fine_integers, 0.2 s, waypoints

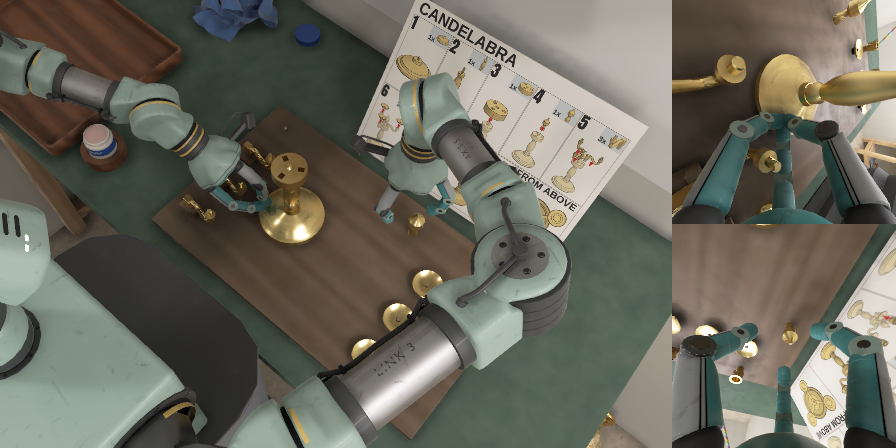R 559 -99 127, -1 0 -100, 99 -14 -1, 67, tips 0 -42 146, 36 21 146, -36 21 146. L 439 115 43, 23 -68 -69, 22 -66 72, 0, tips 0 5 146, 5 -4 146, -5 -4 146. Base. Camera 73 -321 1011, 38 28 -88, 64 -77 3
55870,-9938,12721,-23654,-20618,92,6716,0,-4160,14634,3612,2094,14629,-3583,2071,14643,43937,11512,4251,23112,3835,1655,0,0,454,14556,510,-371,14564,-485,-399,14567,0,0,0

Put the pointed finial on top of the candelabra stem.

57182,-12082,10588,-23721,-20567,-11,6723,0,-4181,14637,3583,2062,14634,-3608,2095,14648,43955,11484,4205,23109,3834,1650,4352,0,-2378,12355,-2868,1622,11138,2888,1608,11139,-12,5,-1
